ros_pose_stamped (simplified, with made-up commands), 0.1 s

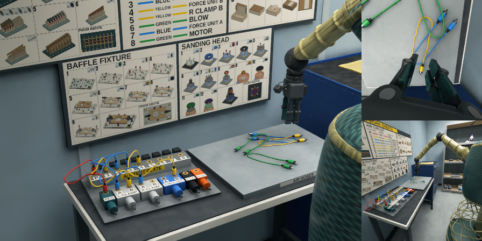R 763 -543 117, 1 4 -100, 87 -50 -1, 29. Base. Camera -415 921 931, 72 -57 -41, -63 -78 -2
pose: {position: {x: 0.7630, y: -0.5433, z: 0.1175}, orientation: {x: -0.865, y: -0.502, z: -0.014, w: 0.013}}
gripper: {position: 0.0295}
base: {forward: 0.0000, left: 0.0000, turn_left: 0.000}

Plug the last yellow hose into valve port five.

pose: {position: {x: 0.7648, y: -0.5558, z: 0.0997}, orientation: {x: -0.856, y: -0.517, z: 0.003, w: -0.003}}
base: {forward: 0.0001, left: 0.0000, turn_left: 0.000}
